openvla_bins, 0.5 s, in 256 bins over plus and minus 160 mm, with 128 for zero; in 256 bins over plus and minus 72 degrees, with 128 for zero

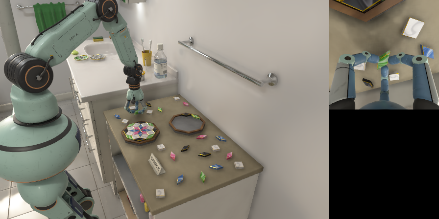R -156 15 1371, 2 86 50, -87 -24 44, 21, tips 0 -21 132, 14 10 132, -14 10 131. Base. Camera 732, -1 -86 -51

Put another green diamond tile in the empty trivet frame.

218 123 104 128 139 135 11 128 128 128 129 127 129 126 127 129 128 128 128
